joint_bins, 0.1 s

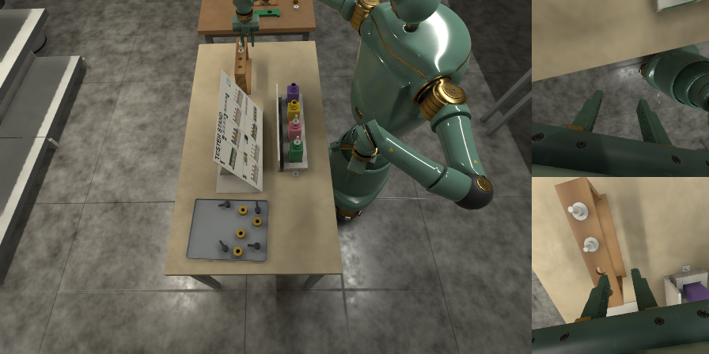R joints 101 66 -84 85 -132 123 -93, 503 -449 210, -1 1 -100, -94 35 1, 32. L joints 105 71 -86 128 138 -120 53, 379 301 211, 1 0 -100, -72 -70 -1, 50. Torso joints 304. Base. Camera 783 633 1071, -13 -43 -89, -94 34 -3

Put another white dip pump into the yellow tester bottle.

128 126 126 111 128 125 115 73 128 128 128 128 128 128 128 116 128 128 128 128
